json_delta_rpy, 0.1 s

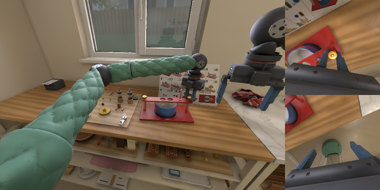R 556 -149 261, 0 0 -100, 0 -100 0, 110. L 794 -12 123, 0 0 -100, -44 -90 0, 26. Base. Camera 147 32 460, 82 33 -48, 37 -93 -1

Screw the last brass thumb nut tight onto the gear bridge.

{"left": {"rotation": {"roll": 0.0, "pitch": 0.0, "yaw": -5.7}, "grip": 0.14}}
